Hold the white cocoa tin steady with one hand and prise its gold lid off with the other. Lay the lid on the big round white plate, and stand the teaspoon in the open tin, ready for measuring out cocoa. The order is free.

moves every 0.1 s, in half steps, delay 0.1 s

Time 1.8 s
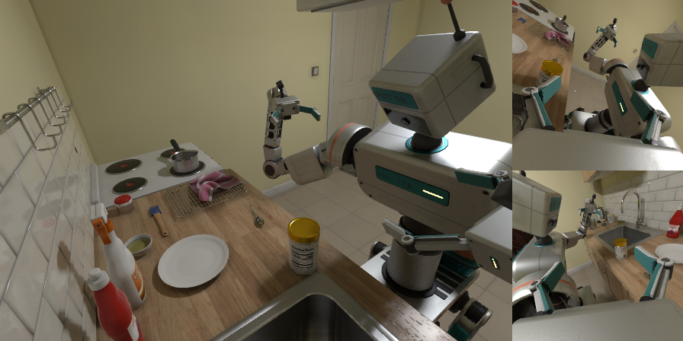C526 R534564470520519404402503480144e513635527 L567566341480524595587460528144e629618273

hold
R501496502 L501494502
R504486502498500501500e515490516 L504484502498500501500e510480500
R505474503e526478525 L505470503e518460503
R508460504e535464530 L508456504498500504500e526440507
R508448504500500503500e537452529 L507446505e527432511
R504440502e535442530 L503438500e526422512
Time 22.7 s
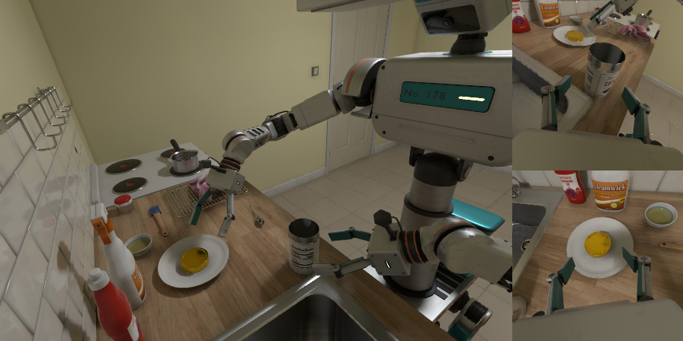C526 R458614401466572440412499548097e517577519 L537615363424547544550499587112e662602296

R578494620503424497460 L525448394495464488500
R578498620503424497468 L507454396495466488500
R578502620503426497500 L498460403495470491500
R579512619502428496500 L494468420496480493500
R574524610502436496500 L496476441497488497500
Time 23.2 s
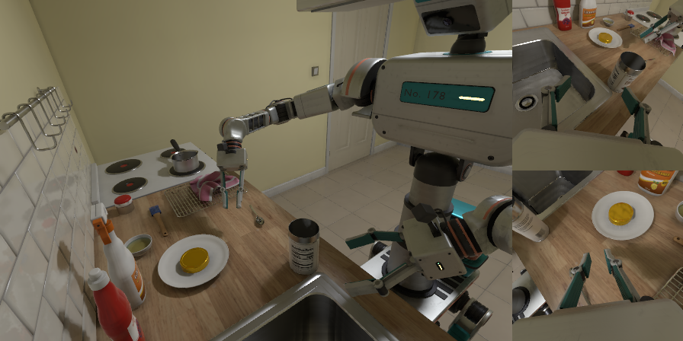C526 R475614427502575434400499496032e525568539 L542605341420555524528499596112e666594290

R565542589502452496500 L498486466
R549552563502470499500
R532556536
R517546517
R509528505
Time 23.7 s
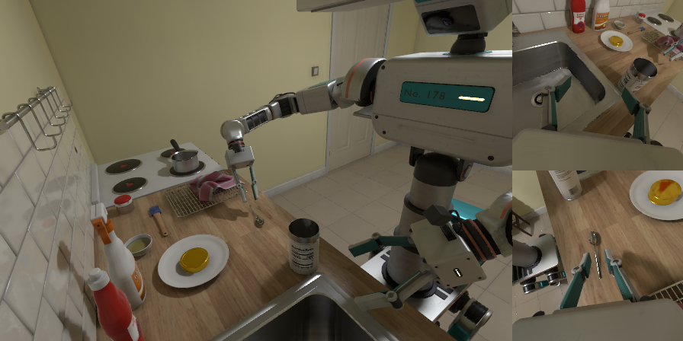C526 R486623443520575437405500469032e529566546 L541602335419555520524500597112e667592289

hold
hold
hold
R498514501500498500494
R497528503
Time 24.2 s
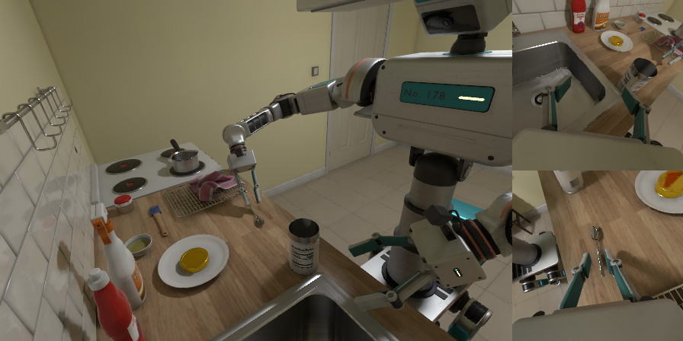C526 R487626443521575438405500468032e529567546 L541602335419555520524500597112e667592289

R497536503
R498534501
R500526500
R500518500
hold
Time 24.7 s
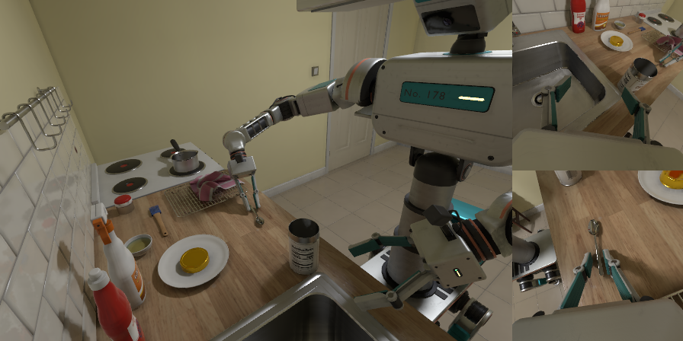C526 R486632443521575438405500468026e529569545 L541602335419555520524500597112e667592289

hold
R500508500502500499500
R500508500502500499490
R500508500502500499490
R500508500502500499490
hold
R501508502502500499492
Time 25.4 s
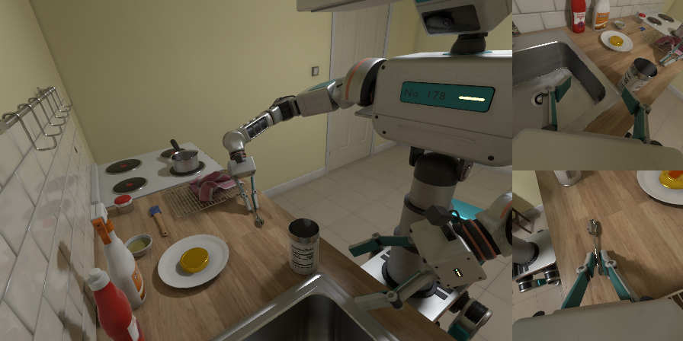C526 R486632443521575438405500468016e529569545 L541602335419555520524500597112e667592289

R501508502503500500492
R501508502503500500492
hold
R503506500500500500500
hold
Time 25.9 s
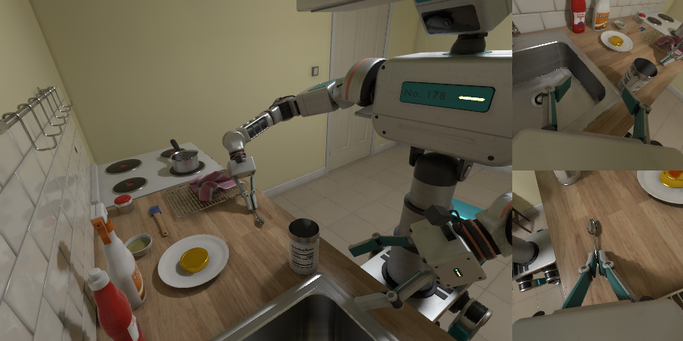C526 R486632443521575438405500468008e529569545 L541602335419555520524500597112e667592289

hold
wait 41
R502490499
R503470497
R505440493501498502500
R504416489504494505500 L500500500
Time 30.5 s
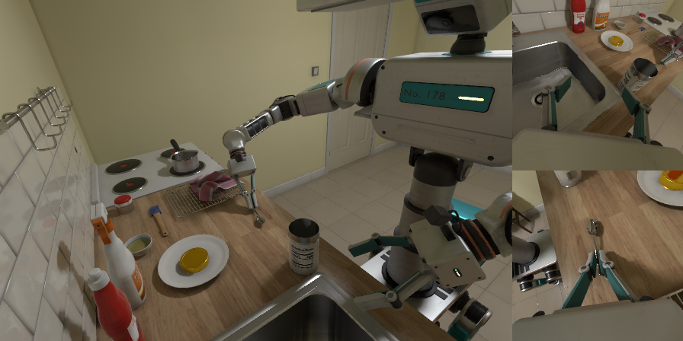C526 R486628443521576438405500468008e529568545 L541602335419555520524500597112e667592289

R509396482507486512500
R511382476513474523500
R514374470519462533500
R516372466525454539500
R518376462527450545500
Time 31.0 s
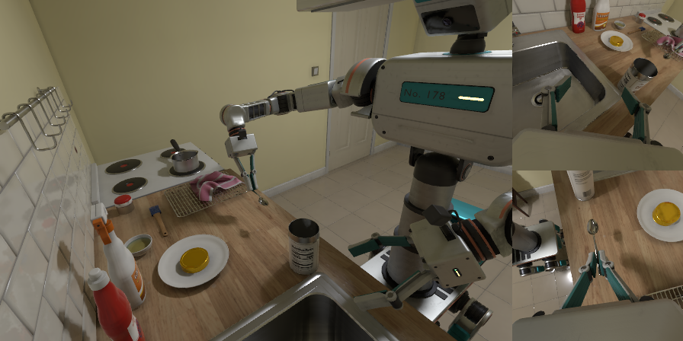C526 R489603438518585450415488449008e523560540 L541602336419555520524500597112e667592289

R519380456528450547500
R524386447528448547500
R529392435528448547500
R536408418528448547500
R540426407528448547500
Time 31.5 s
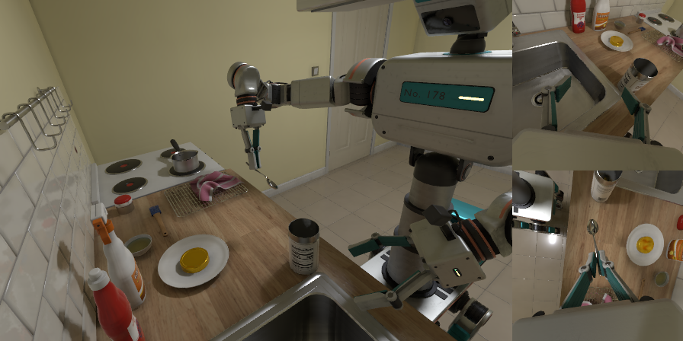C526 R494579426500596472448477418008e511546521 L541602335419555520524500597112e667592289

R546450395528448547500
R550468387528448547500
R551484383527450548500
R553492382527450548500e499434351
R554498380525450547500
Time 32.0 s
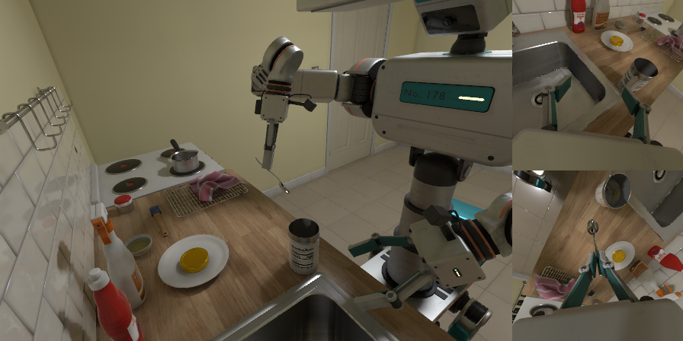C526 R505572402473595488490485402008e507529490 L541602335419555520524500597112e667592289

R554498380524452542500
R551500386518462534500
R547502397513472525500
R538512420507484515500e531474412
R526520443e523488440
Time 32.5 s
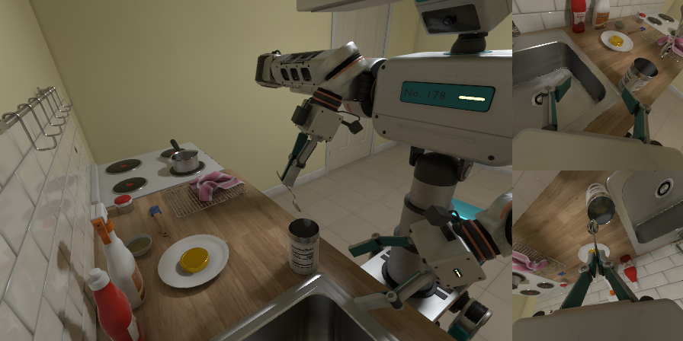C526 R515572379453588491518500402008e513518462 L541602335419555520524500597112e667592289

R515518467498496501500
hold
hold
hold
hold
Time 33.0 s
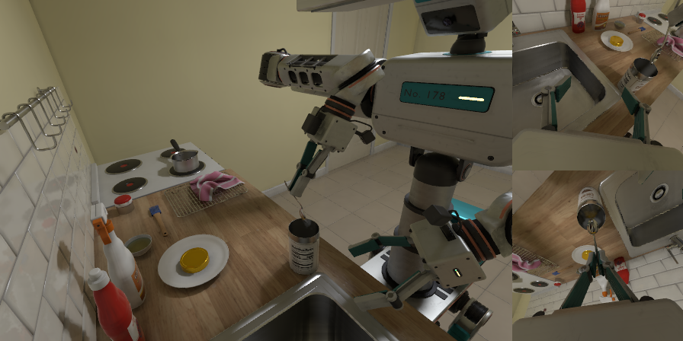C526 R517575374452587490520500402008e515518458 L541602335419555520524500597112e667592289

R500514500
R503532500
R504554502
R507568502e496522493
R508580504
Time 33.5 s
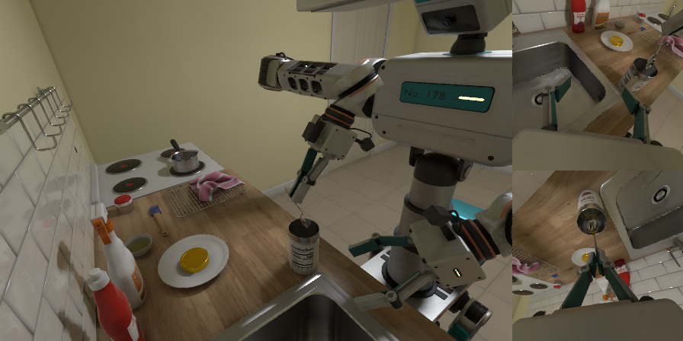C526 R518582375452587490520500402008e514522458 L541602335419555520524500597112e667592289

R511590504
R511594504500500500500e499534486
R510594502e500532484
R507584502
R508572504500500500500
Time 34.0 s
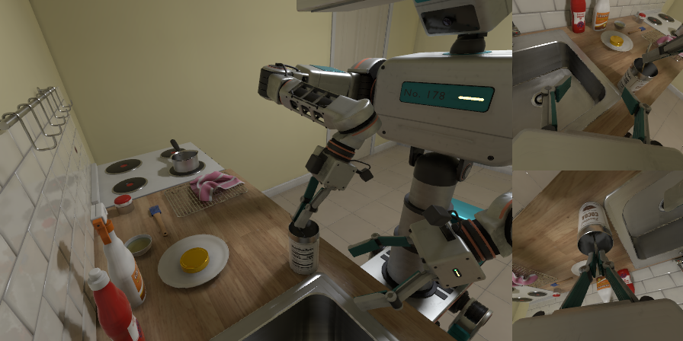C526 R520602375452587490520500402008e513529455 L541602335419555520524500597112e667592289

R505556503e503518487
R504542502e504506489
R503524500
hold
hold
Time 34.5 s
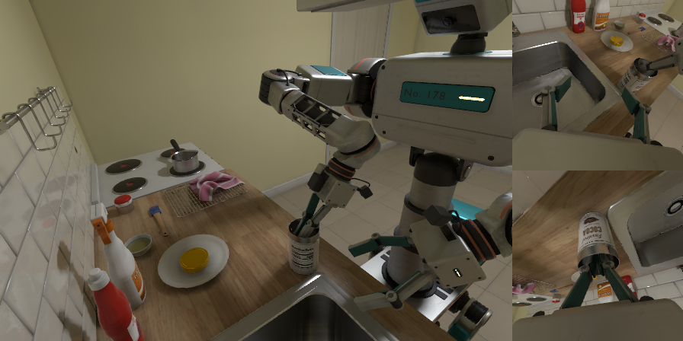C526 R521610376452587491520500402008e514531453 L541602335419555520524500597112e667592289

hold
R500502500500500500506
hold
hold
R500500500
R503492500
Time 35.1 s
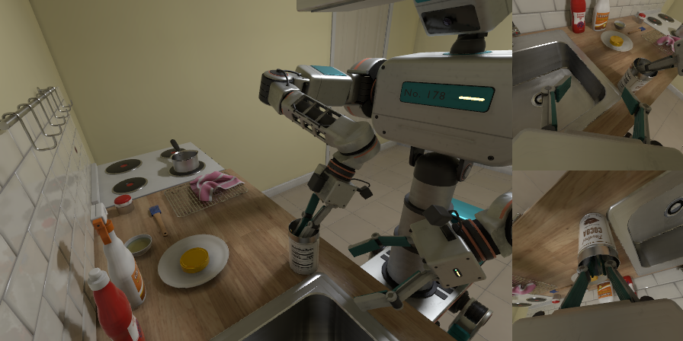C526 R521610376452587491520500402014e514531453 L541602335419555520524500597112e667592289

R506480501
R511460501
R515444503
R525426505
R535412508
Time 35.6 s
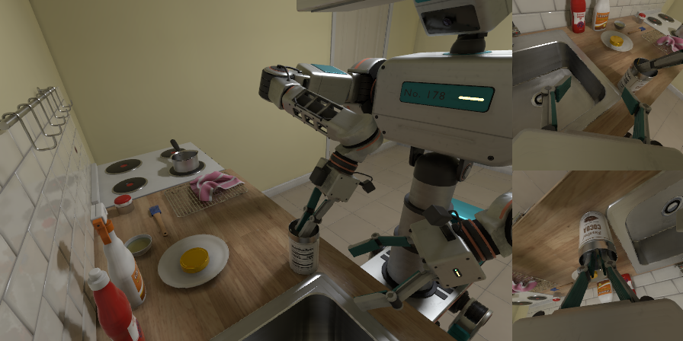C526 R523603376452587490520500402014e514525454 L541602335419555520524500597112e667592289

R542404507500500500540
R545406507500500500540e520440496
R543418509502500499540e519450498
R536432506502500499540e516460497
R525452505502500499528
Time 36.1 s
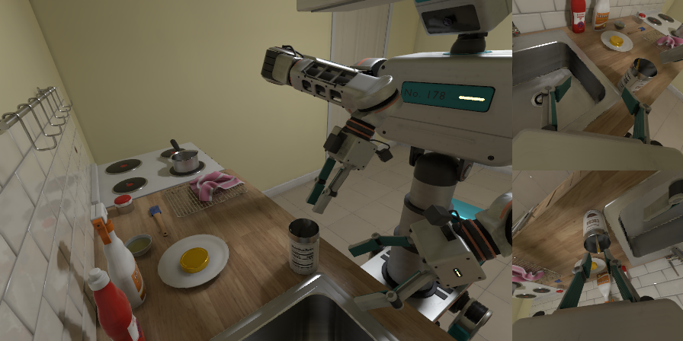C526 R532584378452587490520500402054e518513454 L541602335419555520524500597112e667592289

R515474503
hold
hold
hold
hold
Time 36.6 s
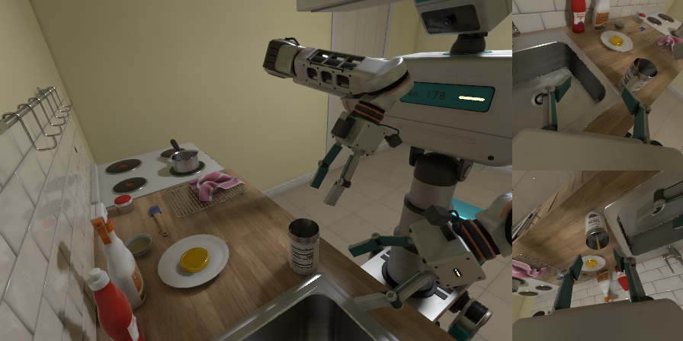C526 R534580378452587490520500402070e519511454 L541602335419555520524500597112e667592289

hold
hold
hold
hold
hold
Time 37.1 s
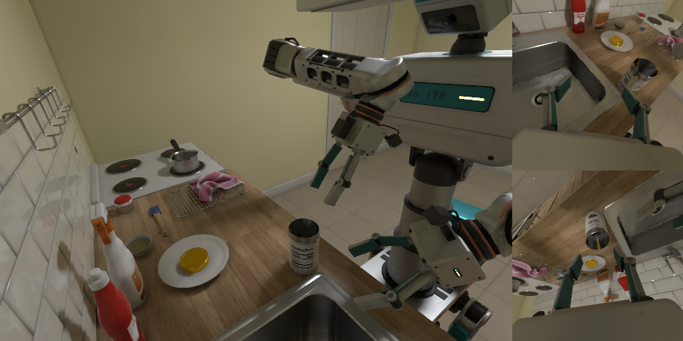C526 R534580378452587490520500402070e519511454 L541602335419555520524500597112e667592289

hold
hold
hold
hold
hold
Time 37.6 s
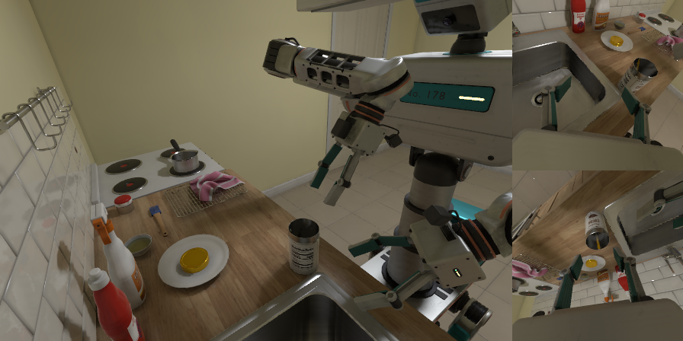C526 R534580378452587490520500402070e519511454 L541602335419555520524500597112e667592289

done
